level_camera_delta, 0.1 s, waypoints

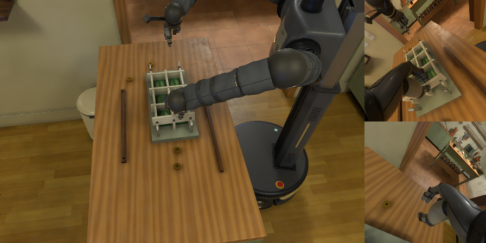R -59 809 1080, 0 100 0, -13 0 99, 34, tips 15 22 124, 24 71 126, 6 71 125, -10 40 66, -21 39 60. L -9 839 681, 0 100 0, 14 0 -99, 2, tips 15 -39 124, 24 -57 125, 6 -57 126, -10 -41 57, -21 -40 52. Base. Camera 930, 0 79 61, 100 0 0

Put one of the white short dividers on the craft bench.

R500500500500500500499t500500500i500500500r500500500l500500500 L500474501501499500498t502478491i498511496m499513494r499498498l500500499 B500500500
